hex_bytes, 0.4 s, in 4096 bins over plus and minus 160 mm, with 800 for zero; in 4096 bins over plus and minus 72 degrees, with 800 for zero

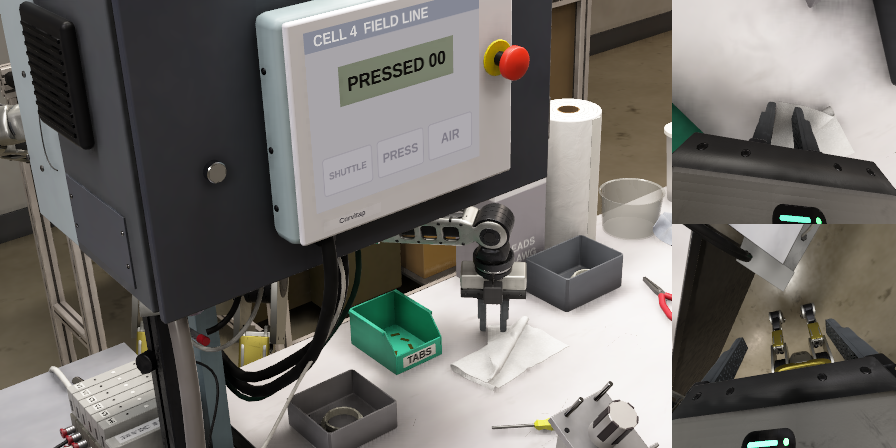R -416 817 1756, 0 100 0, -99 0 17, 110. L 217 1018 1644, 2 99 14, 99 1 -15, 24. Camera 1033, -3 44 90, 100 6 0

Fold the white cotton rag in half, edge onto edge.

8008008008008008000007FC7FC80F7FC7FF7FEFFC
